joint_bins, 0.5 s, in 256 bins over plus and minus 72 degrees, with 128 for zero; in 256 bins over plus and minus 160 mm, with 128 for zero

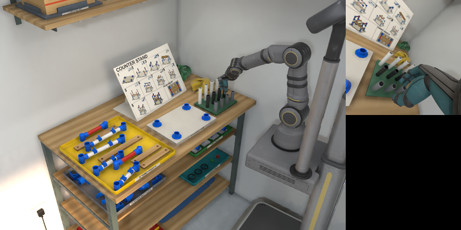R joints 2 2 -6 122 -40 30 62, 463 -101 151, -1 0 -100, 77 -64 -1, 30, tips 13 18 104, 18 60 105, 3 62 105. Torso joints 505. Base. Camera -291 1342 1097, 50 -66 -57, -80 -60 0

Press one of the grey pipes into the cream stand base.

123 144 128 120 118 132 154 107 128 128 128 128 128 128 128 128 127 128 128 128 128
